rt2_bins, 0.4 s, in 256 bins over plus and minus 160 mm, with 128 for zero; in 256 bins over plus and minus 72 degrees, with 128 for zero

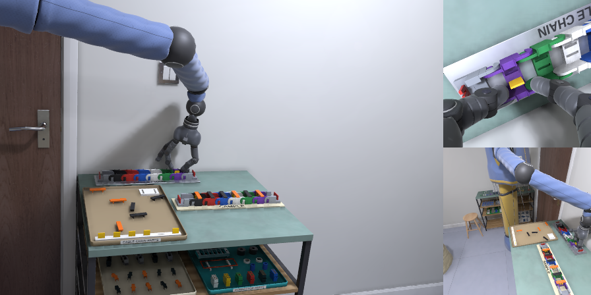R 928 -286 57, -2 21 -98, -41 89 20, 58, tips 0 -22 177, 15 26 179, -15 91 178. Base. Camera -618 -1372 717, 83 48 -29, 52 -85 10

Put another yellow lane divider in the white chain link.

0 102 114 141 128 127 129 158 128 128 128 128 128 128 128 128 128 128 128 128
